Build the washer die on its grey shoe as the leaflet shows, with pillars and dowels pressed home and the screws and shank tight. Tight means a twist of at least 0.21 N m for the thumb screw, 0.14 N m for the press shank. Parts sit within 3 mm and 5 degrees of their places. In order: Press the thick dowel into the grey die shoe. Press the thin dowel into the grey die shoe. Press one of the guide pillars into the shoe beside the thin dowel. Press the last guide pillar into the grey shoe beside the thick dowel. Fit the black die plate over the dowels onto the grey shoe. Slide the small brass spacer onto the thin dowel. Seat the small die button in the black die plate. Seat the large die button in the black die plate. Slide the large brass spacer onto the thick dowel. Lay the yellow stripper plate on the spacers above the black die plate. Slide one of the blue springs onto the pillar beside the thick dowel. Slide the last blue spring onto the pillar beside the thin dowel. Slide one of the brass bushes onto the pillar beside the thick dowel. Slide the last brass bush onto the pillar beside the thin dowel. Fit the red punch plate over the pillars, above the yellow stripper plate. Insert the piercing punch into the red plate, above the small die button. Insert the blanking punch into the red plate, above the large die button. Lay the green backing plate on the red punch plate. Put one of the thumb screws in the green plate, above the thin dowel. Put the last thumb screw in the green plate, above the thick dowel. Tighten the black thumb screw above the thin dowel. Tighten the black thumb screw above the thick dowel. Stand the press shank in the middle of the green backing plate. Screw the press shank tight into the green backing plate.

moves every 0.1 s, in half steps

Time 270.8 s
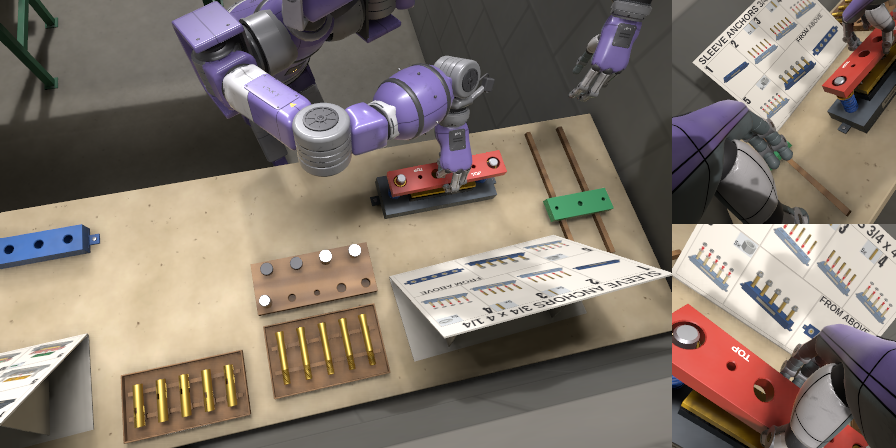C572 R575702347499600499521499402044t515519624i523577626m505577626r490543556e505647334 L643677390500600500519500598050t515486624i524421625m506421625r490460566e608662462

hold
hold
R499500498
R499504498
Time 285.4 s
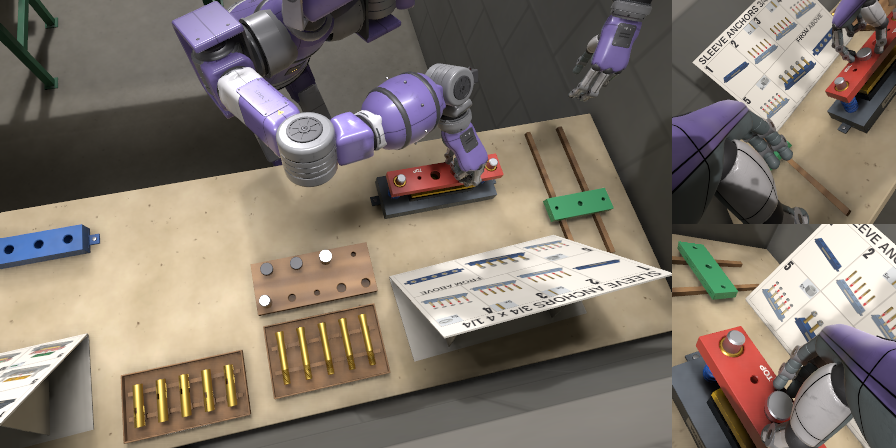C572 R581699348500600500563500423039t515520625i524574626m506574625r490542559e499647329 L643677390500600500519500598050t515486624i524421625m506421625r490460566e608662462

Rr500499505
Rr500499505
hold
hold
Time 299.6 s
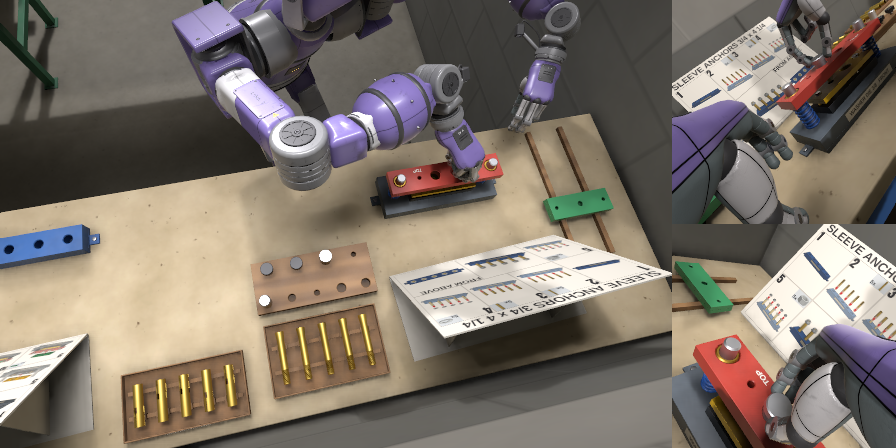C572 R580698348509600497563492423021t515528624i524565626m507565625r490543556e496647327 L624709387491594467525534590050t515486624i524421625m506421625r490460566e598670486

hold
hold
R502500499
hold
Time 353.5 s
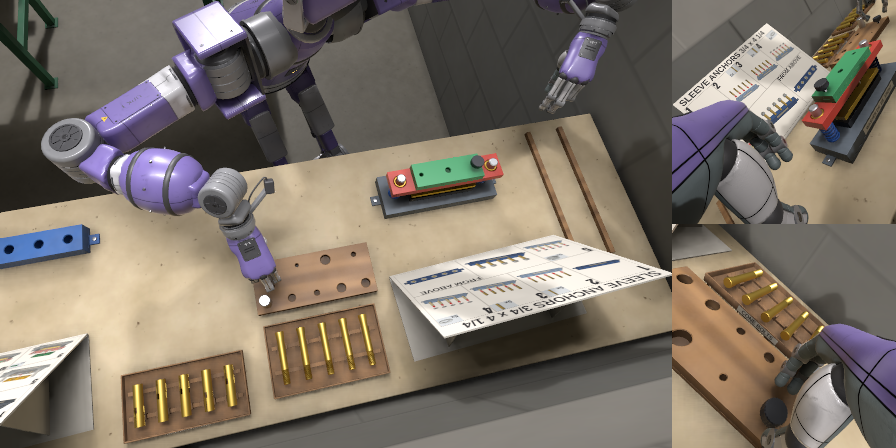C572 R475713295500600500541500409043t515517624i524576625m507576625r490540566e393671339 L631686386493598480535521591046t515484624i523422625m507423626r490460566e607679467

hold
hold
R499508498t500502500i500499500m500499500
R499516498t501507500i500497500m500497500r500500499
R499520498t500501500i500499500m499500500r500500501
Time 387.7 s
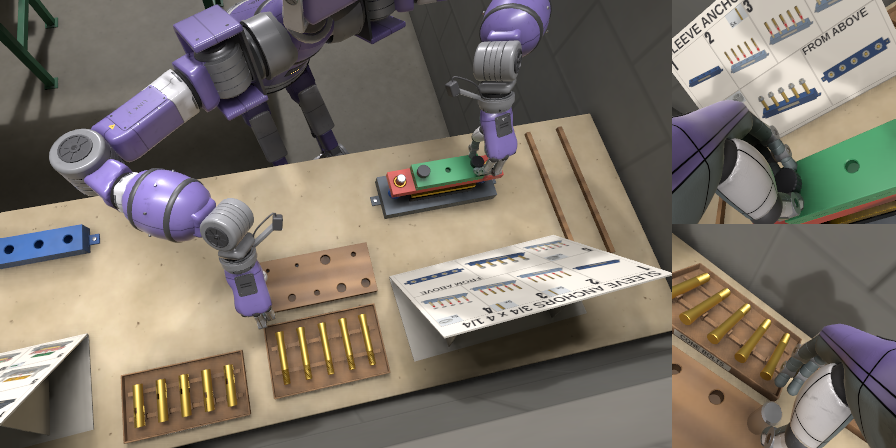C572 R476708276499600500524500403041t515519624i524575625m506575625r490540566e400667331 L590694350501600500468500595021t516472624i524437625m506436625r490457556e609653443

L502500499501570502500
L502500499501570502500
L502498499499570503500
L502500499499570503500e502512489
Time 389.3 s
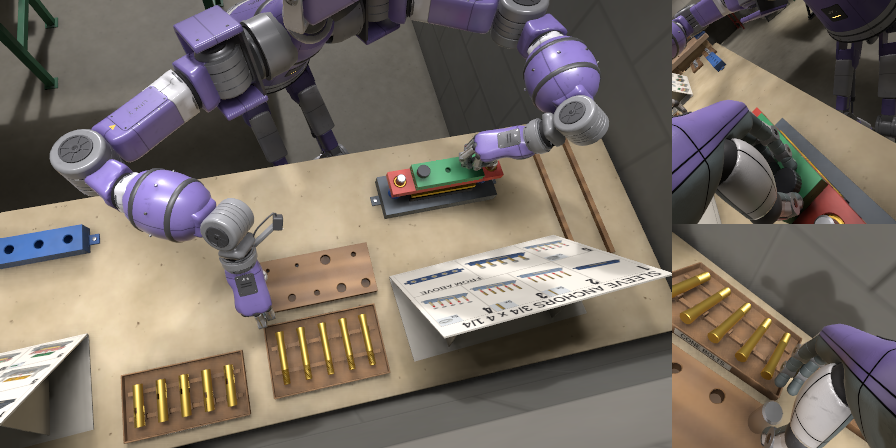C572 R476709276499600500524500403041t515519624i524575625m506575625r490540566e401667331 L590695350500600499599500487020t515472624i524437625m506436625r490457556e605660414

L499500498502562499500
L499500498502550499500e475486458
L499500498502540499500e477468468
L499500498502522499500e485472482
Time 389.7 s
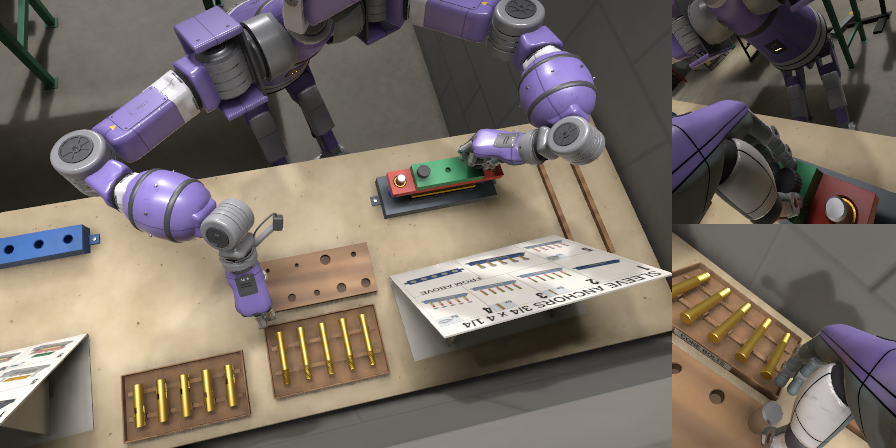C572 R476709276499600500524500403041t515519624i524575625m506575625r490540566e401667331 L590695350500600499588500452020t515472624i524437625m506436625r490457556e600656405

Le491486488
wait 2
Lt498489497m500507498
Lt499495499i499503499m500503499
Lt500501500i500499500m500499500
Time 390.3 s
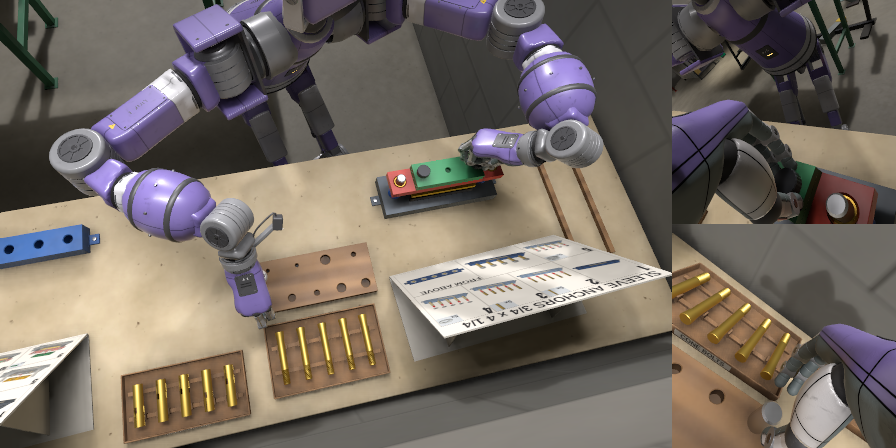C572 R476708276499600500524500403041t515519624i524575625m506575625r490540566e400667331 L590694350500600500586500449022t515472624i524436625m506435626r490457556e599655404

Lt500501500i500499500
L499500498t500502500i500498500m500498500
Lt500502500i500498500m500498500
Lt500504500i500495500m500495500r500500501
Lt500508500i500491500m500491500r500502505
Lt500506500r500501505
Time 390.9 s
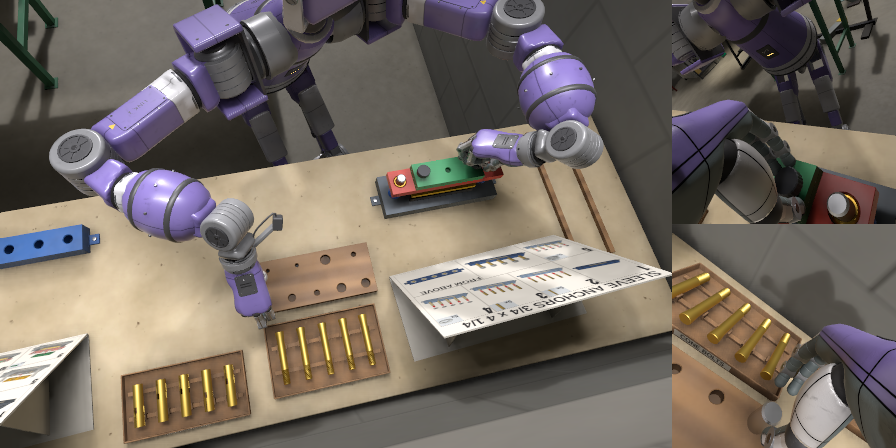C572 R476708276499600500524500403041t515519624i524575625m506575625r490540566e400667331 L590694350500600500586500449034t515478624i524429626m506429626r490458557e599655404

Lt500504500r500501505
Lr500501505
Lr500501505
hold
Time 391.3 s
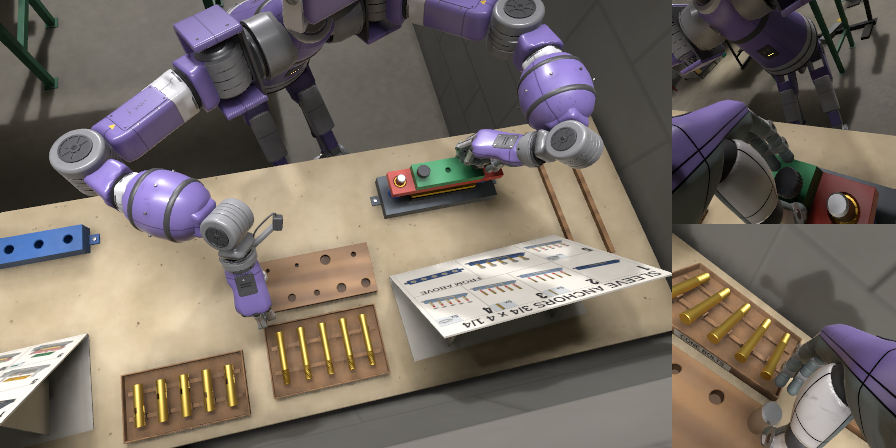C572 R476708276499600500524500403041t515519624i524575625m506575625r490540566e400667331 L590694350500600500586500449042t515481624i524424626m506424626r490460564e599655404

L500500500500488500500
L500500500500470500500
L503500501500448500500
L503500501500430500500e527498558
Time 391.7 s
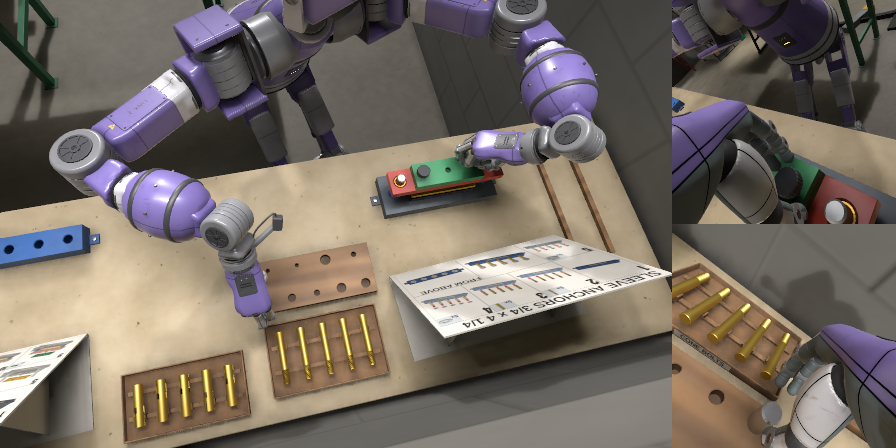C572 R476709276499600500524500403041t515519624i524575625m506575625r490540566e400667331 L590695350500600500594500467042t515481624i524424626m506424626r490460566e602655408

L500500500500414500500e530494578
L498500501498404501500e532494593
L500498500498400501500e528494599
L501500502499400503500e520494595
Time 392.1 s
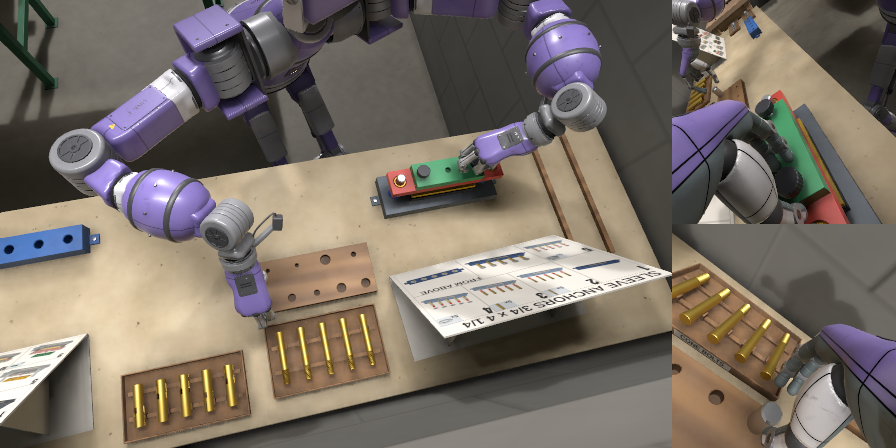C572 R476708276499600500524500403041t515519624i524575625m506575625r490540566e400666331 L590695350501600500595499531042t515481624i524424626m506424626r490460566e607654425

L500498500498400501500e512492592
L500500500498400501500e504488582
L500498500498398501500e502492570
L498500501498400501500e498492556
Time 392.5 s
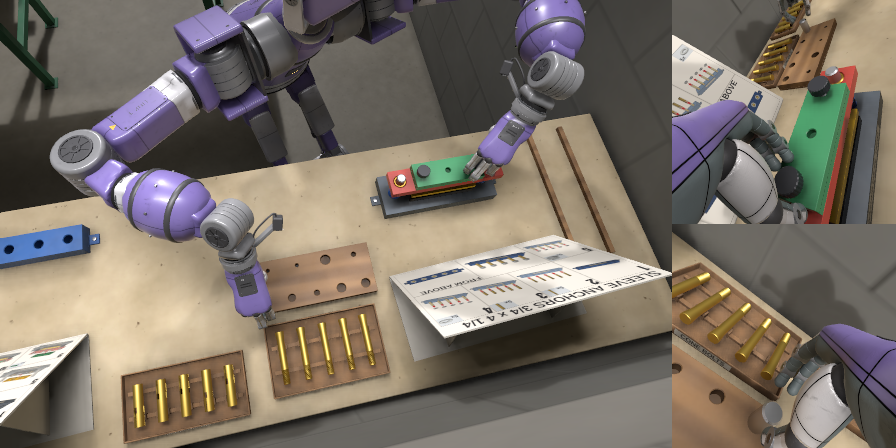C572 R476709276499600500524500403041t515519624i524575625m506575625r490540566e400667331 L591695350500600501551499586042t515481624i524424626m506424626r490460566e609652442

L498498501497404499500
L498500501500404500500e498490516
L499498498500402500500e503508492
L502500499500402500500e501504470
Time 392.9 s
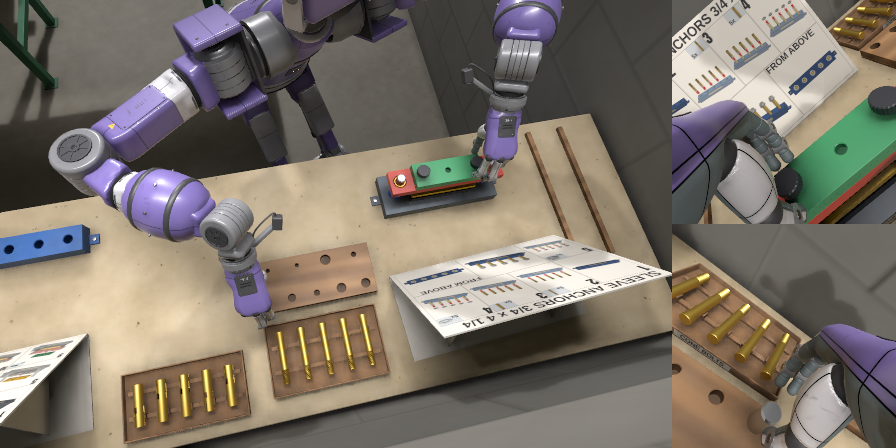C572 R476708276500600500524500403041t515519624i524575625m506575625r490540566e400667331 L590694350500600501486499599042t515481624i524424626m506424626r490460566e609651446

L500502500499398498500e496490452
L497498499499398498500e493482432
L497500499499400498500
L500500500500400500500
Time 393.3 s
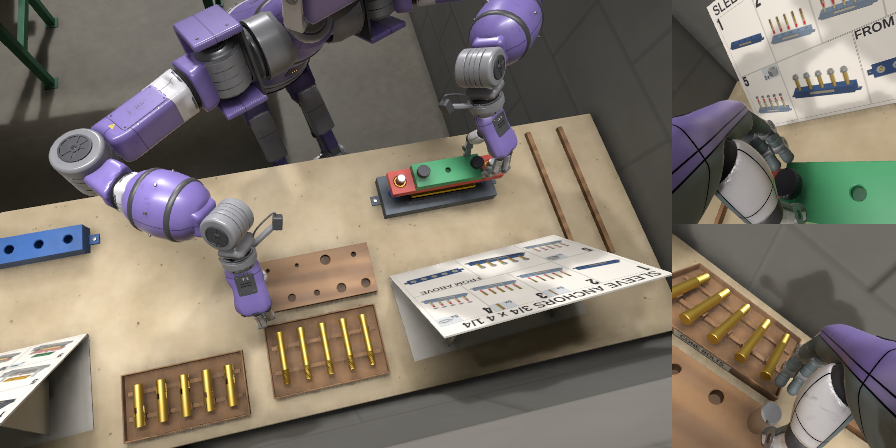C572 R476708276499600500524500403041t515519624i524575625m506575625r490540566e400667331 L590694350500600500424500565042t515481624i524424626m506424626r490460566e607648433

L500502500502400499500e470464411
L500500500502400499500e461462412
L500500500504398499500e458470413
L498500501504398500500e452468422
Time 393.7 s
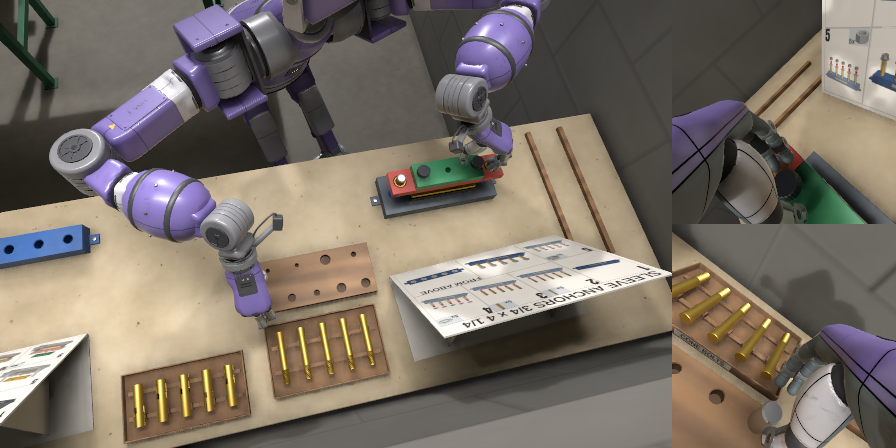C572 R476709276499600500524500403041t515519624i524575625m506575625r490540566e401667331 L591695350500600499400500499042t515481624i524424626m506424626r490460566e601642416

L498500501503406501500e449460434
L498498501502412499500e451464446
L501498502502426499500e460472458
L501500502502446499500e473486470
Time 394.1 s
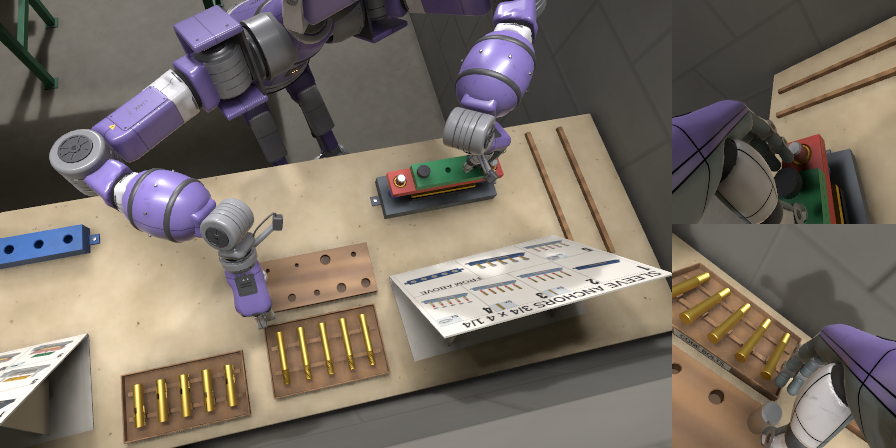C572 R476708276499600500524500403041t515519624i524575625m506575625r490540566e400667331 L590694350500600500419500441042t515481624i524424626m506424626r490460566e591635405

L500500500500468500500
L500502500500488500500
L500500500
hold
Li500502500m500502500
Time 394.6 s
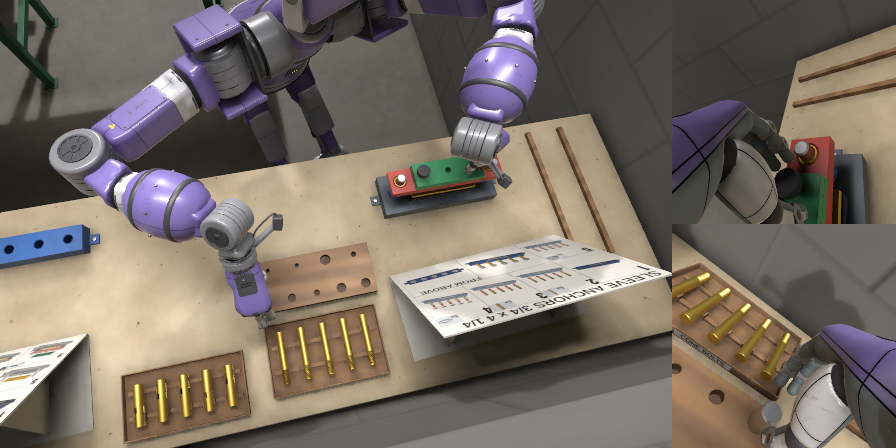C572 R476708276499600500524500403041t515519624i524575625m506575625r490540566e400667331 L590694350500600500428500430042t515481624i524424626m506424626r490460566e590635403

Lt500494501i500507500m500508500
Lt500489501i500513500m500513500
Lt500488500i500513500m500513499
Li500506499m500507499
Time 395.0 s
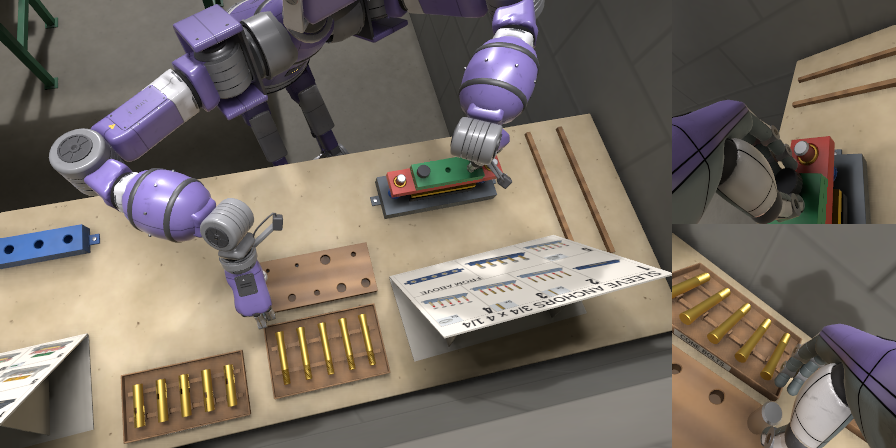C572 R476708276499600500524500403041t515519624i524575625m506575625r490540566e400667331 L590694350500600500428500430023t515473625i524436626m506435626r490460566e590635403

Lt500497499i499502499m500502499
Lt501492497i499504498m500504498r500500499
Lt501486496i499507498m500507497r500500497
Lt501484496i499508498m500508497
L500498500500508500500t501485496r500500497
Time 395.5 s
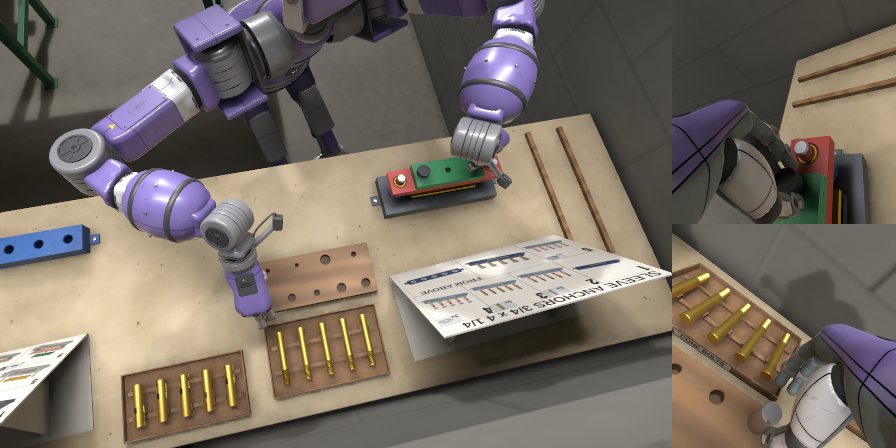C572 R476708276499600500524500403041t515519624i524575625m506575625r490540566e400667331 L590695350500600500428500430021t515472624i524436625m506436626r490459563e590635403

L500498500500520500500r500500497
L500500500500536500500
L500500500500550500500r500500497
L500498500500560500500
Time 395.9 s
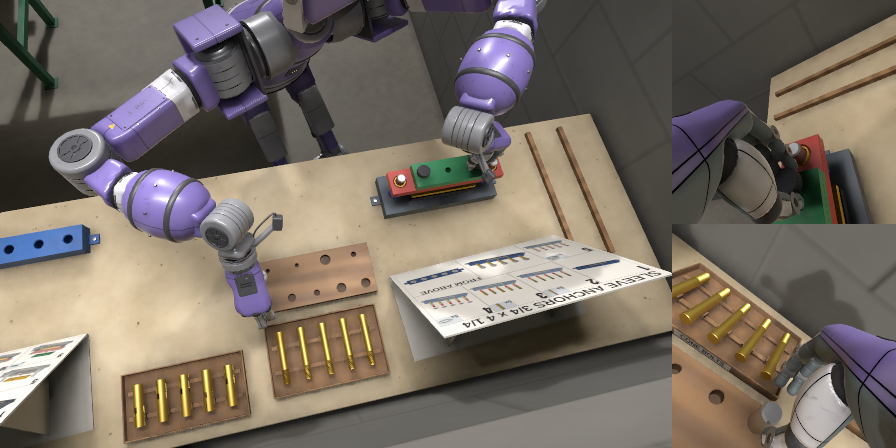C572 R476708276499600500524500403041t515519624i524575625m506575625r490540566e400667331 L590695350500600501411500454021t515472624i524437625m506436626r490459559e592634406

L500498500500566500500r500499497e519492544
L500500500500568500500e521494550
L500500500500572500500e526500556
L500500500498572501500r500499499e535522557
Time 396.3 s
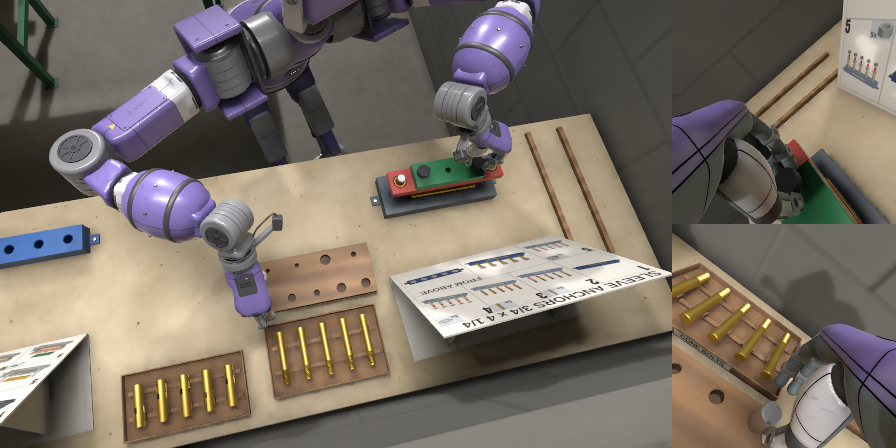C572 R476708276499600500524500403041t515519624i524575625m506575625r490540566e400667331 L590695350500600501400500502021t515472624i524437625m506436626r490458557e596633416

L500498500498570501500e541540557
L500500500501570502500e543552556
L500500500500572500500e540558558
L500500500500572500500e534554560
